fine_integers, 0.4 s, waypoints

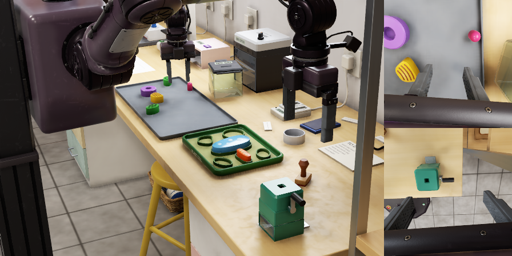R 380 -482 264, 0 0 -100, 0 -100 0, 110. L 511 432 69, 0 -1 -100, 95 -30 0, 48. Base. Camera -243 -1351 713, 37 84 -39, 91 -42 -4
38007,-48191,26411,-31405,4,29,11000,51065,43223,6900,25283,18596,-100,4779,0,0,0

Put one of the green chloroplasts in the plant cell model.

38012,-48151,26416,-31407,5,16,11000,52457,55532,6344,25999,17653,20,4779,3,-9,-1
